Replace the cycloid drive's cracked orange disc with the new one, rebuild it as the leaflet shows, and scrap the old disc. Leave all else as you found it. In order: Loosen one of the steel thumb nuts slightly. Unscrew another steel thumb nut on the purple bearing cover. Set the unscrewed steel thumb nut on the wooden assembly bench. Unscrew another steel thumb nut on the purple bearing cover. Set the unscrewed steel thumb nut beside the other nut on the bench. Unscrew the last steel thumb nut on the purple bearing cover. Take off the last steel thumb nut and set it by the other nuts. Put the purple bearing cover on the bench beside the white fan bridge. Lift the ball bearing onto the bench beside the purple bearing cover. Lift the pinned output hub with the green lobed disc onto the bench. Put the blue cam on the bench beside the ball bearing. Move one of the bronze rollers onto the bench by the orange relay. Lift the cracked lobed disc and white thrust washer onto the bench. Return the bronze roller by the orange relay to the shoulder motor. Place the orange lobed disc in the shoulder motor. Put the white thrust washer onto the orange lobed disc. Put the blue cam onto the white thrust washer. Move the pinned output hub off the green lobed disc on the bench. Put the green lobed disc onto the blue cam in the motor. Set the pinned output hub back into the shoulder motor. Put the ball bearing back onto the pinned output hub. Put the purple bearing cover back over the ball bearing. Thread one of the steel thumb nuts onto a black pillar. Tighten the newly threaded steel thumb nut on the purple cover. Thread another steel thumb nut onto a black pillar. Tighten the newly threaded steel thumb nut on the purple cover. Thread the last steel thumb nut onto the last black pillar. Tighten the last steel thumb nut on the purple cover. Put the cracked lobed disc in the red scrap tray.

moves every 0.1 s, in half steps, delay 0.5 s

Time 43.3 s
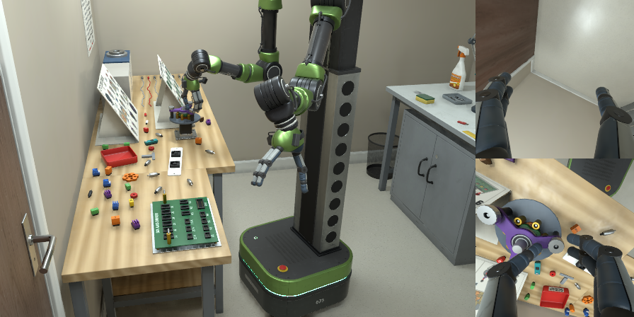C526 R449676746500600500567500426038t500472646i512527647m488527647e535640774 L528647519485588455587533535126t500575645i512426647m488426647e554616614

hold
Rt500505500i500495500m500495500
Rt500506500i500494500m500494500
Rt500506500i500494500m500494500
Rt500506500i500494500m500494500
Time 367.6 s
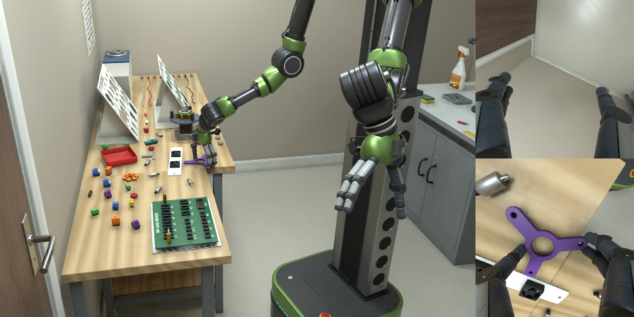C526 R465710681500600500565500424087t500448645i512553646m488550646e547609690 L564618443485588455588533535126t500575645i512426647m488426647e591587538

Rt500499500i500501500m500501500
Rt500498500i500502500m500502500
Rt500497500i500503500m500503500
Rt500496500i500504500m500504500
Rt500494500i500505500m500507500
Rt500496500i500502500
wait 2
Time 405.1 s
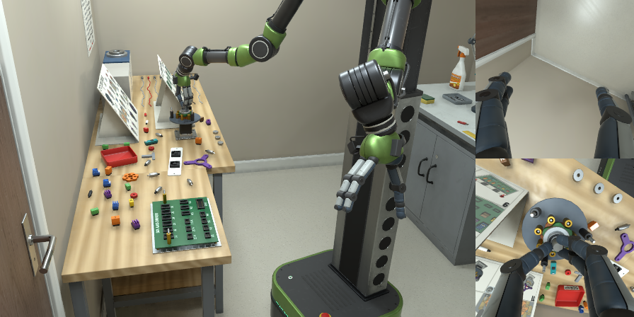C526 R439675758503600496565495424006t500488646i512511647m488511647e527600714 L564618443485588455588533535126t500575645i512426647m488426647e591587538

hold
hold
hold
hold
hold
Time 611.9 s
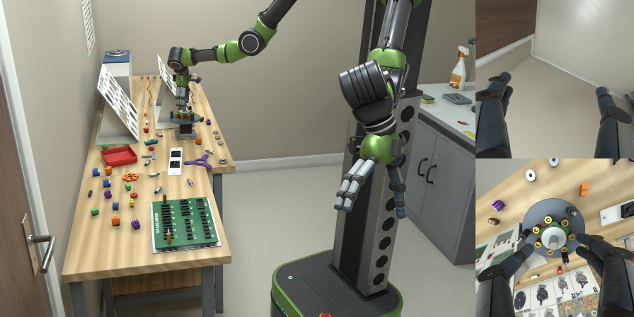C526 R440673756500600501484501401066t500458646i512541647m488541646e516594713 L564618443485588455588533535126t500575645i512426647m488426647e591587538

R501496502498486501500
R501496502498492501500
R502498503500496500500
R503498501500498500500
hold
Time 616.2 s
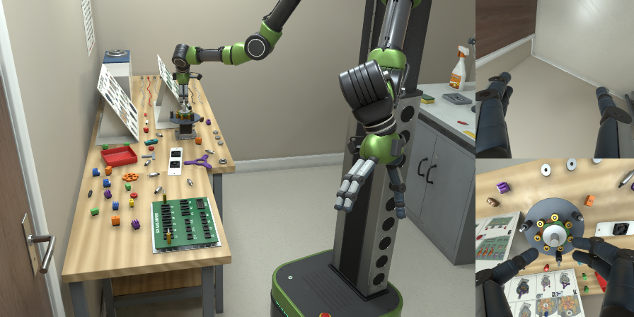C526 R440671757500600500510500401048t500468632i512532633m488533635e522598712 L564618443485588455588533535126t500575645i512426647m488426647e591587538

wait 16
R501500502
R501504502
R501508502
R503512501
R503516501
R503520501
R503524501
R502524499
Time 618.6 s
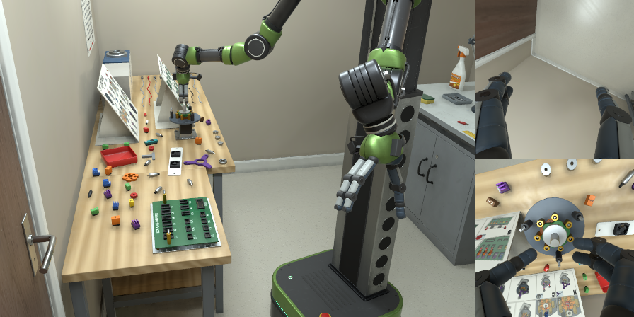C526 R440672757500600500510500401049t500467630i512533631m488532631e522598712 L564618443485588455588533535126t500575645i512426647m488426647e591587538

R500524500
R500522500
R503522501
R503518501
R501514502
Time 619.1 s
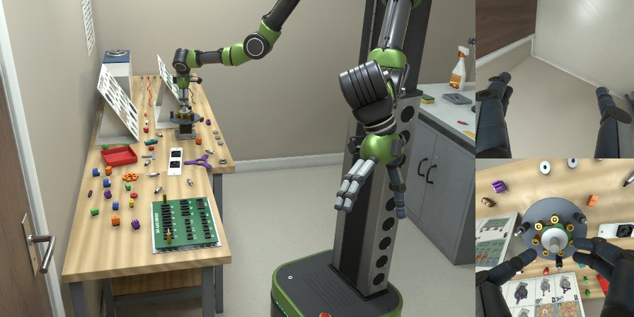C526 R440676757500600500510500401049t500467630i512533631m488532631e521597712 L564618443485588455588533535126t500575645i512426647m488426647e591587538

R501512502
R503508501
R503506501
hold
hold
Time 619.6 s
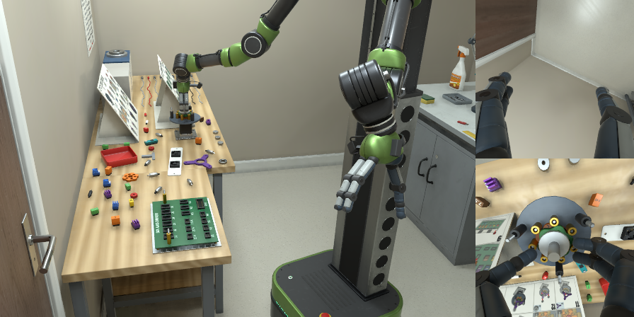C526 R440681756500600500510500401049t500467630i512533631m488532631e519596713 L564618443485588455588533535126t500575645i512426647m488426647e591587538

hold
hold
hold
hold
hold
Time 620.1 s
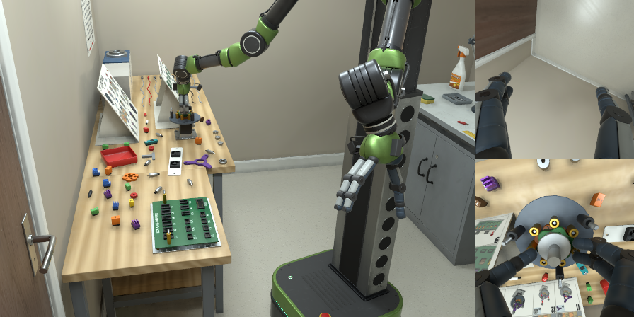C526 R440683757500600500510500401049t500467630i512533631m488532631e518595713 L564618443485588455588533535126t500575645i512426647m488426647e591587538

hold
hold
R504500502
R504502502
R504504502
hold
R501504502
hold
R504502502
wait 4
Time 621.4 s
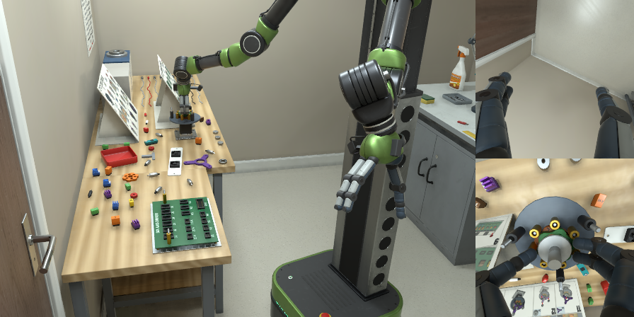C526 R440684757500600500510500401049t500467630i512533631m488532631e518595713 L564618443485588455588533535126t500575645i512426647m488426647e591587538

Rt500500501
hold
Rt500499501
hold
hold
Rt500504500i500495500m500495500
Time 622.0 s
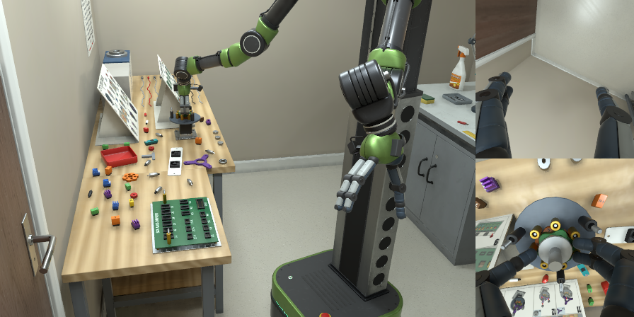C526 R440684757500600500510500401049t500467630i512533631m488532631e518595714 L564618443485588455588533535126t500575645i512426647m488426647e591587538

hold
Rt500504499
Rt500501499i500495499m500494499
Ri500495500m500499500
Ri500495500
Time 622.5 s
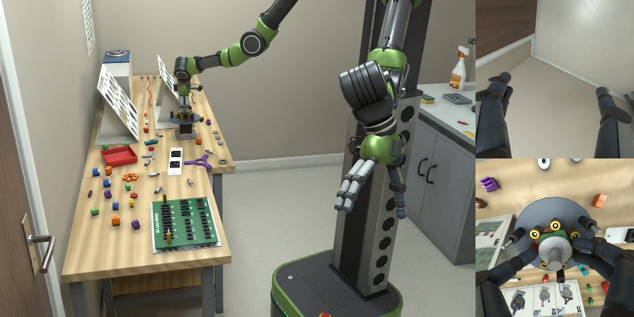C526 R440684757500600500510500401049t500467630i512533631m488532631e518595713 L564618443485588455588533535126t500575645i512426647m488426647e591587538

R501500502i500495500
Rt500502499i500499499m500498499
Rt500505499i500498499m500496499
Rt500505498i500497498
Rt500505499i500496498m500496499
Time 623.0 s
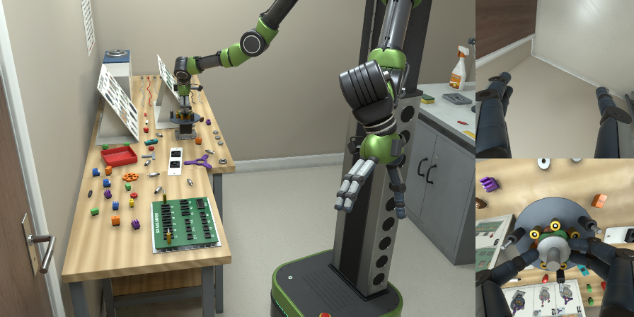C526 R440684757500600500510500401040t500470629i512526631m488527631e518595713 L564618443485588455588533535126t500575645i512426647m488426647e591587538

Rt500504499m500495498
Rm500495499
Ri500496499
Rm500496499
hold
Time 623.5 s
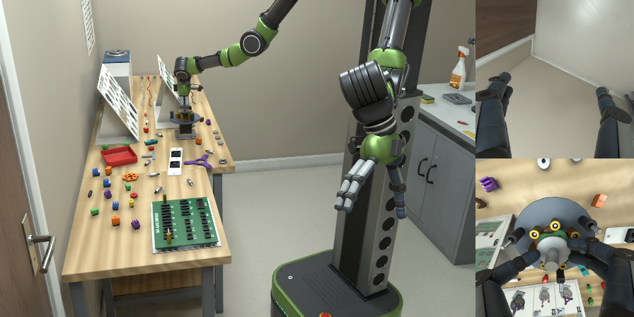C526 R440684757500600500510500401036t500472628i512525631m488526631e518595714 L564618443485588455588533535126t500575645i512426647m488426647e591587538

hold
hold
hold
R501498502
R501496502
R501492502
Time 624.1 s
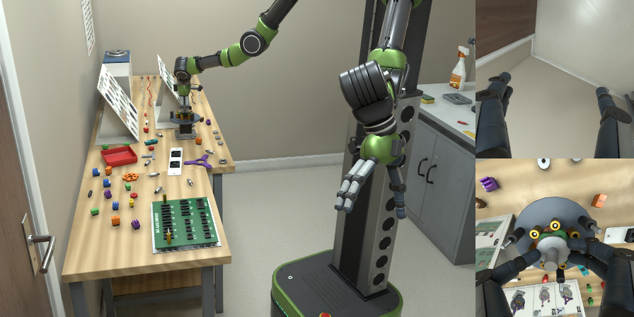C526 R440684757500600500510500401036t500472628i512524631m488525631e518595714 L564618443485588455588533535126t500575645i512426647m488426647e591587538

R501490502t500502499i500497499m500497499
R500488500
Rt500503499
R502492499i500498499
Ri500497499
Rm500498499
Rt500501500i500497499m500497499
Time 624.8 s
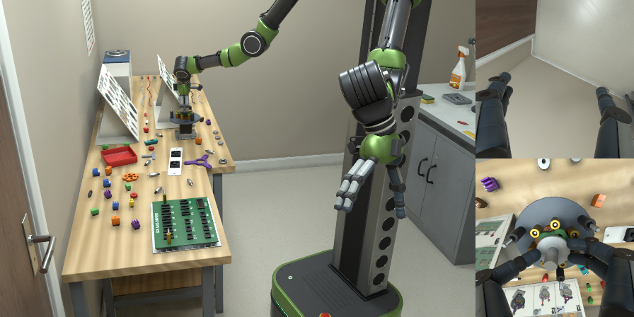C526 R440683757500600500510500401036t500472629i512524631m488525631e518595713 L564618443485588455588533535126t500575645i512426647m488426647e591587538

Rt500502500
Rt500503500i500496499m500496499
Ri500496499
Ri500495499m500496499
Rt500502499m500495499
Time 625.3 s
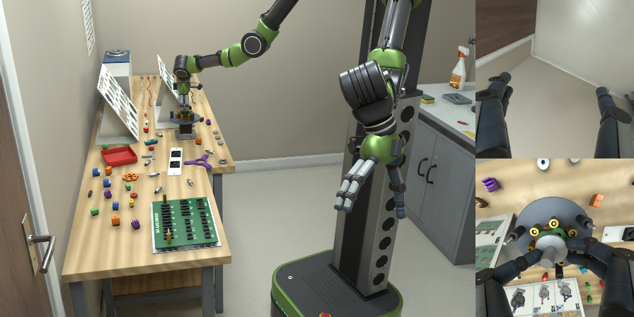C526 R440682756500600500510500401031t500475628i512523630m488524630e519596713 L564618443485588455588533535126t500575645i512426647m488426647e591587538

Rt500502499
hold
hold
hold
hold
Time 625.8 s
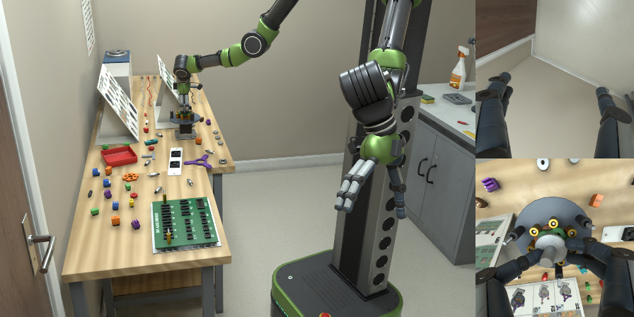C526 R440682756500600500510500401028t500477628i512522630m488522630e519596713 L564618443485588455588533535126t500575645i512426647m488426647e591587538

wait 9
R501498502
hold
R503496501
R503494501
R503492501
R503492501t500501500m500497499
R503494501i500497499m500498499
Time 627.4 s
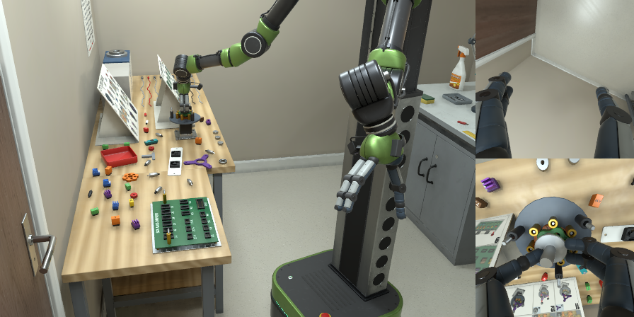C526 R440682756500600500510500401028t500477628i512522631m488522630e519596713 L564618443485588455588533535126t500575645i512426647m488426647e591587538

R503496501t500501500
Rt500502500m500497499
hold
hold
hold
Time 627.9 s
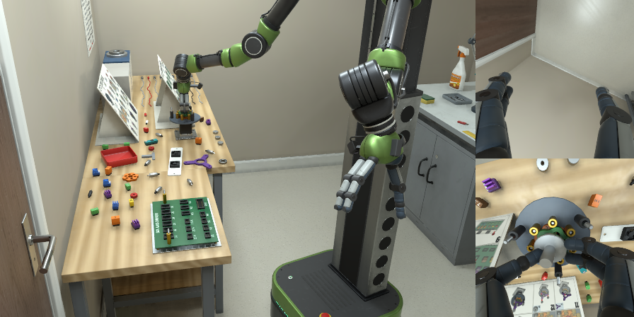C526 R440681756500600500510500401027t500477628i512521631m488521630e519596713 L564618443485588455588533535126t500575645i512426647m488426647e591587538

hold
hold
hold
hold
hold
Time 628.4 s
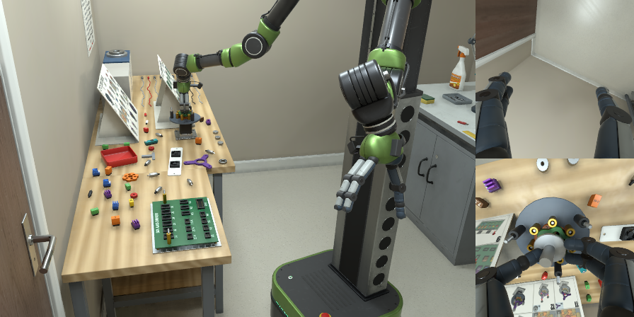C526 R440681756500600500510500401027t500476629i512521631m488521630e520596712 L564618443485588455588533535126t500575645i512426647m488426647e591587538

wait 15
R501496502
R501492502
R501490502
R501490502
R501488502t500503498
R503488501
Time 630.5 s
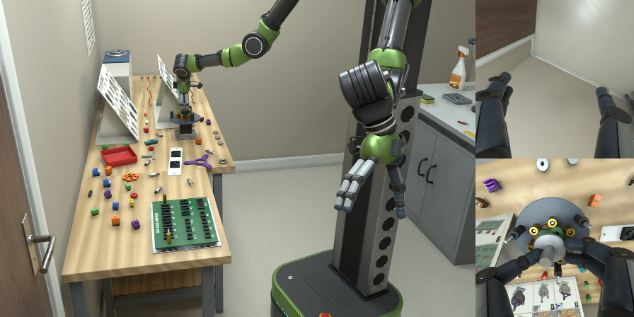C526 R440681756500600500510500401027t500476629i512521630m488521630e520596712 L564618443485588455588533535126t500575645i512426647m488426647e591587538

R503488501t500504498
R501488502i500496499m500497499
R501488502i500496499m500497499
R501490502t500502500m500497499
R501492502t500502502i500496501m500496501
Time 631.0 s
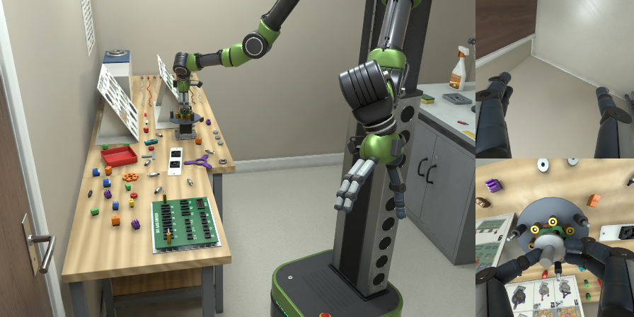C526 R440679756500600500510500401027t500476629i512521630m488521630e520597712 L564618443485588455588533535126t500575645i512426647m488426647e591587538

R501492502
Rt500503502i500496501m500497501
Rt500504501i500495500m500496500
Rt500504500i500495500m500495500
Rt500505500i500495500m500495500
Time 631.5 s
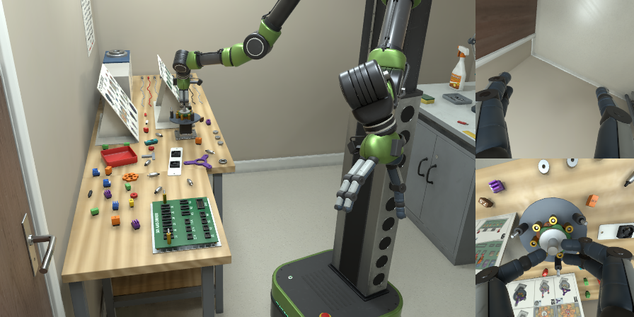C526 R440677756500600500510500401019t500480627i512516629m488517629e521597712 L564618443485588455588533535126t500575645i512426647m488426647e591587538

Rt500505500i500495500m500495500
Rt500505500i500495500m500495500
Rt500505500m500495500
Rt500501500i500499500m500499500
Rt500502499i500498499m500499499
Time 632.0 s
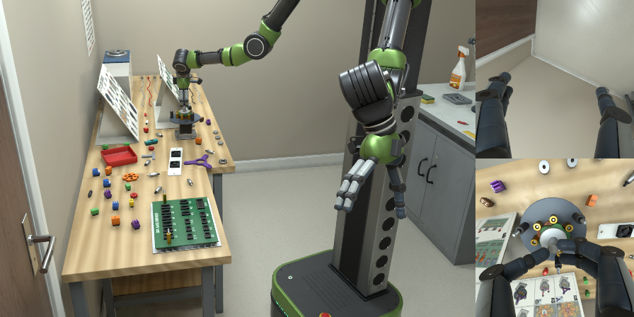C526 R440676756500600500510500401009t500485629i512510631m488512630e521597712 L564618443485588455588533535126t500575645i512426647m488426647e591587538

Rt500504497i500496498m500497498
hold
hold
hold
Rt500499500i500502500m500502500
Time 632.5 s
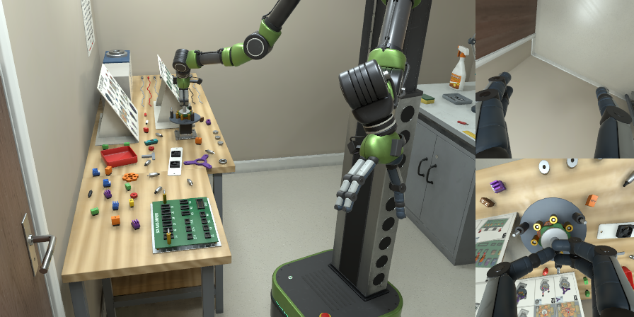C526 R440676756500600500510500401000t500492629i512505631m488505630e521597712 L564618443485588455588533535126t500575645i512426647m488426647e591587538

Rt500489502i500513502m500513502
Rt500480502i500522501m500522502
Rt500480501i500522500m500521501
Rt500487500i500515500
hold
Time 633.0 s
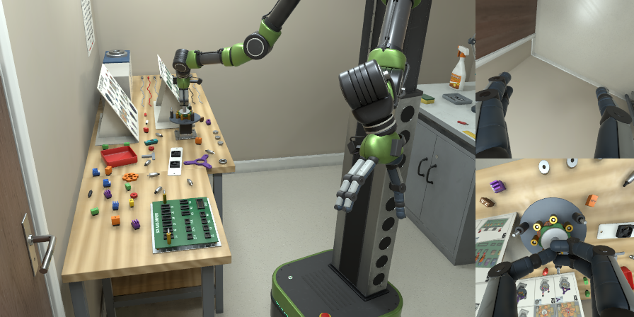C526 R440676756500600500510500401000t500494627i512502630m488504629e521597712 L564618443485588455588533535126t500575645i512426647m488426647e591587538

hold
hold
hold
hold
R501496502
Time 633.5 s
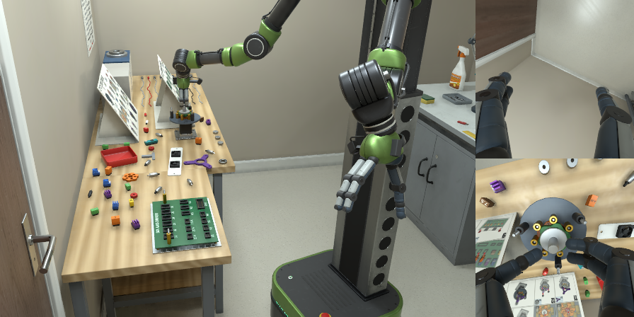C526 R440676756500600500510500401035t500473629i512525630m488525631e521597712 L564618443485588455588533535126t500575645i512426647m488426647e591587538

R501494502
R501490502
R503486501
R503484501500506500500
R502486499500516500500
R502490499500524500500
R500490500500530500500
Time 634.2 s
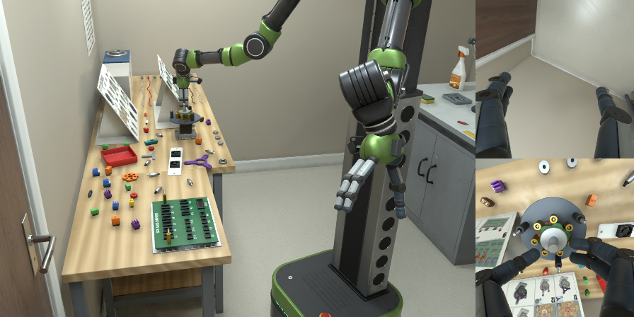C526 R440676756500600500510500401040t500471629i512528631m488528631e521597712 L564618443485588455588533535126t500575645i512426647m488426647e591587538

R501490502500530500500
R501490502500530500500
R504492502500526500500
R501492502502524499500
R503496501502518499500
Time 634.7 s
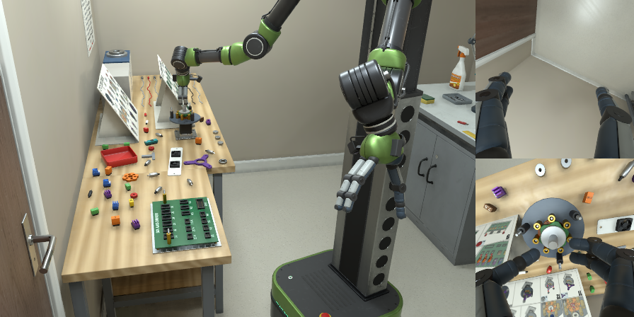C526 R440673756500600500500500400040t500471629i512528631m488528631e520597712 L564618443485588455588533535126t500575645i512426647m488426647e591587538

R503496501500512500500
hold
hold
R501500502500502500500
hold
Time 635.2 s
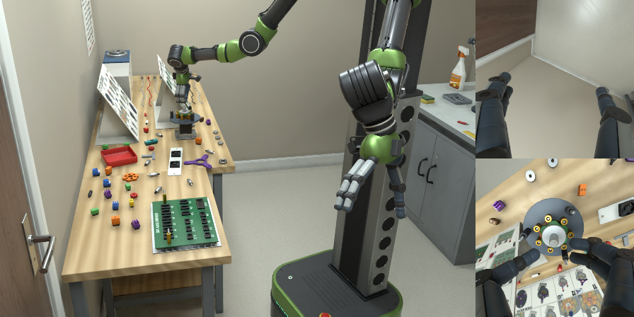C526 R440671756500600501479501402040t500471629i512528631m488528631e517594713 L564618443485588455588533535126t500575645i512426647m488426647e591587538

hold
hold
R503498501t500497504i500503503m500503503
Rt500484513i500515512m500515512
Rt500468516i500531516m500532516
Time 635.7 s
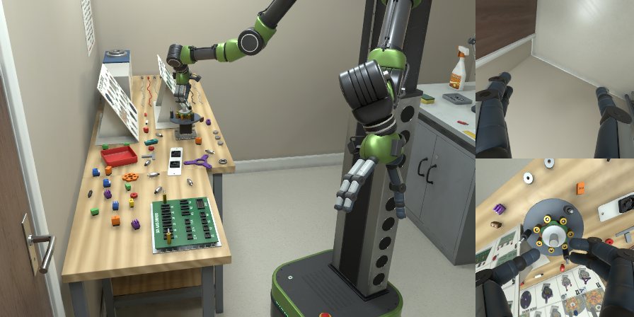C526 R440671756500600501475501403040t500471629i512528631m488528631e516594713 L564618443485588455588533535126t500575645i512426647m488426647e591587538

Rt500464512i500539512m500539512
Rt500472504i500526505m500526505
Rt500484499i500516499m500515499
Rt500493499i500506499m500506499
hold
Rt500501500i500499500m500499500
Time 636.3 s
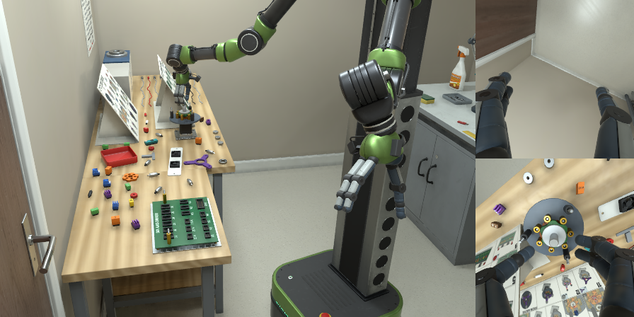C526 R440671756500600501474501403072t500455642i512544643m488544643e515593713 L564618443485588455588533535126t500575645i512426647m488426647e591587538

Rt500511500i500489500m500489500
Rt500512500i500488500m500488500
Rt500511499i500490499m500489499
Rt500511500i500490500m500489500
Rt500512500i500489500m500488500
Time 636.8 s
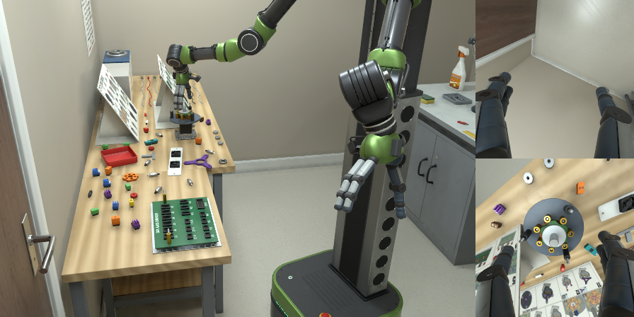C526 R440671756500600501474501403126t500425645i512574647m488574646e515593713 L564618443485588455588533535126t500575645i512426647m488426647e591587538

Rt500512500i500488500m500488500
Rt500511500i500489500m500488500
Rt500505500i500496500m500496500
Rt500505500i500497500m500497500
Rt500504500i500496500m500496500
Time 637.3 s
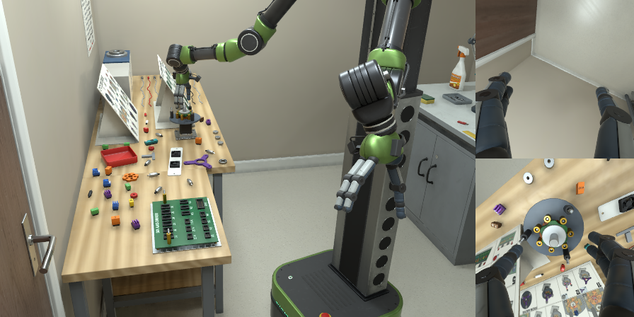C526 R440671756500600501474501403098t500442646i512557647m488556647e515593713 L564618443485588455588533535126t500575645i512426647m488426647e591587538

Rt500504500
Ri500496500
Rt500505500i500496500m500496500
Rt500501500i500499500m500499500
Ri500499500
hold
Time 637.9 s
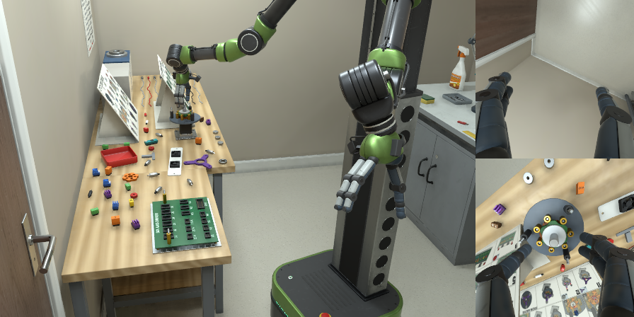C526 R440671756500600501474501403072t500456646i512545647m488544647e515593713 L564618443485588455588533535126t500575645i512426647m488426647e591587538

Rt500499500
hold
R503500501
R503502501
R503508501
R501512502
R500516500
R503520501
R503524501
R501526502
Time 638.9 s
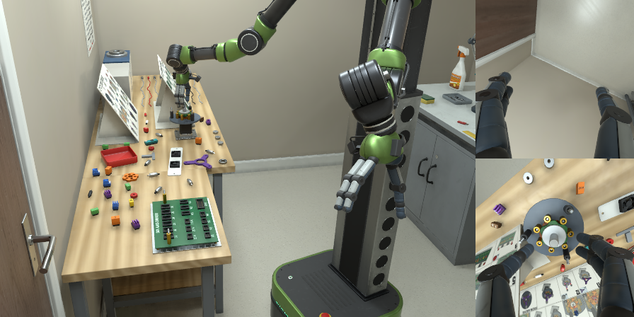C526 R440671756500600501474501403066t500458646i512541647m488540647e515593713 L564618443485588455588533535126t500575645i512426647m488426647e591587538

R500524500
R502524499
R502522499
R501520502
R501516502
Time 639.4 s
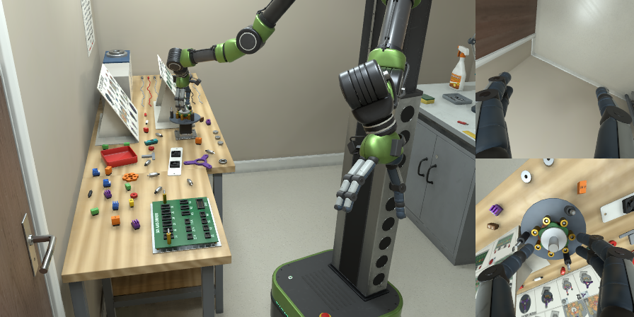C526 R440676756500600501474501403066t500458646i512541647m488540647e514592714 L564618443485588455588533535126t500575645i512426647m488426647e591587538

R504514502
R503510501
R503508501
R504506499
R503504501
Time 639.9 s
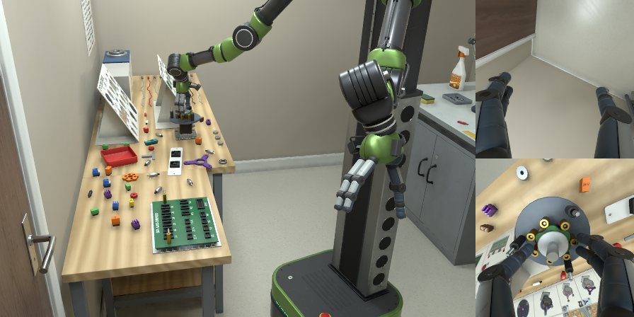C526 R439681756500600501474501403066t500458646i512541647m488540647e510589715 L564618443485588455588533535126t500575645i512426647m488426647e591587538

Rt500499500
hold
R504500502
hold
hold
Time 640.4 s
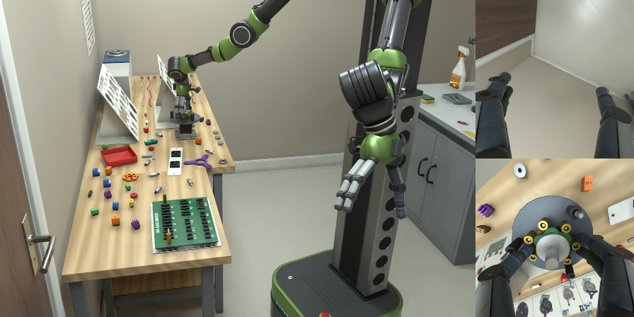C526 R439684756500600501474501403066t500458646i512541647m488541647e508587716 L564618443485588455588533535126t500575645i512426647m488426647e591587538

hold
Rt500498500
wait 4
R506498501
hold
hold
hold
R507500503500500500500t500503500i500496500m500496500
Rt500505500i500495500m500495500
Ri500495500m500495500
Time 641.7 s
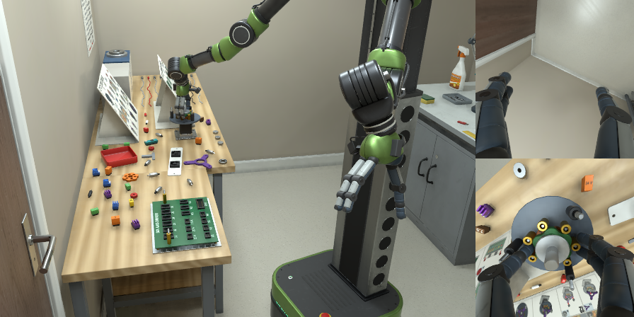C526 R440684756500600501475501403066t500458646i512541647m488541647e507587716 L564618443485588455588533535126t500575645i512426647m488426647e591587538

Rt500505500i500500499m500501500
Rt500505500i500501500m500501500
Rt500505500
R503498501t500505500
Rt500505500
Rt500506500m500499500
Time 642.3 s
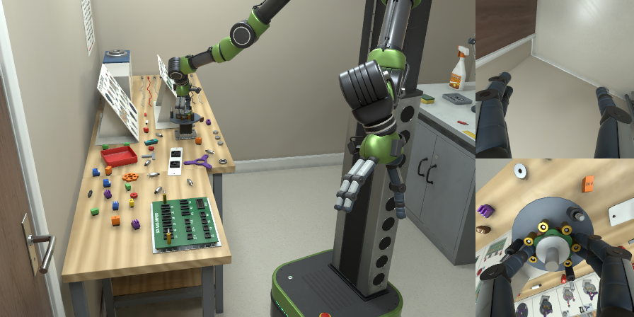C526 R440684756500600501475501403060t500462646i512538647m488539647e508587715 L564618443485588455588533535126t500575645i512426647m488426647e591587538

Rm500499500
Rm500499500
Rt500506499m500499500
Rt500507499m500499500
Ri500500499m500500499
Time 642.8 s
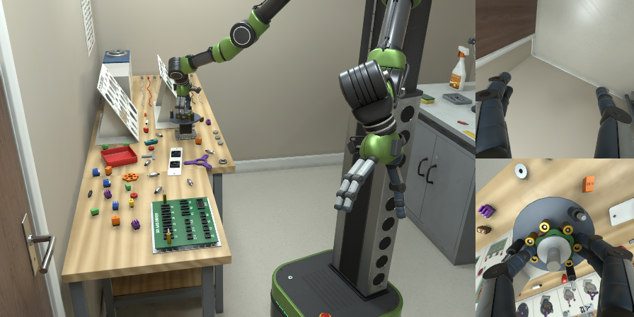C526 R440684756500600501475501403058t500466646i512540647m488541647e508587716 L564617443485588455588533535126t500575645i512426647m488426647e591587538

Rm500500499
Rm500499500
Rm500499500
hold
Rm500499500
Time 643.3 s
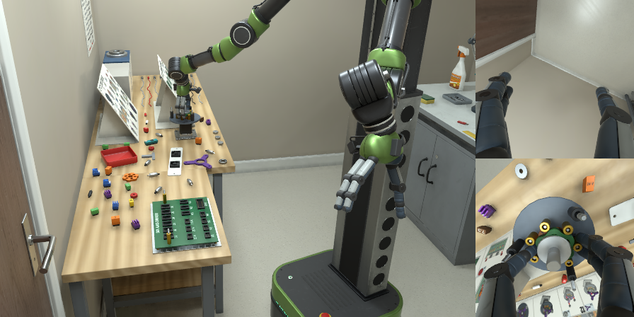C526 R440684757500600501475501403058t500467646i512540647m488542647e508587716 L564617443485588455588533535126t500575645i512426647m488426647e591587538

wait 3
Rt500502499i500499500
Rt500506498i500496500m500496500
Rt500511497i500492500m500492500
Rt500516496i500489499m500489499
hold
Rt500514497i500491499m500489499
